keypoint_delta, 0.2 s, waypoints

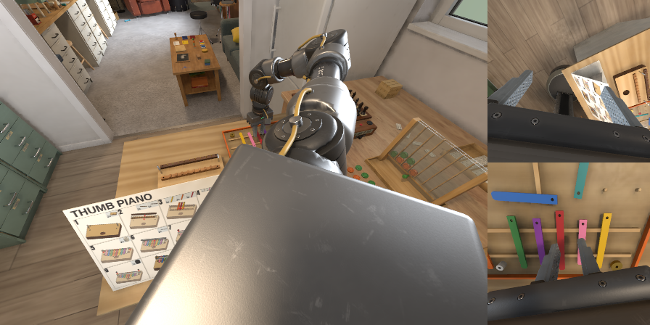R 71 614 662, 0 100 0, -88 0 -48, 30. L -569 221 58, 0 100 0, 41 0 91, 110. Head -66 52. Camera 1469, 0 79 62, 100 0 0

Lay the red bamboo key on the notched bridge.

R512505505501501494495500508 L500499500 E501500
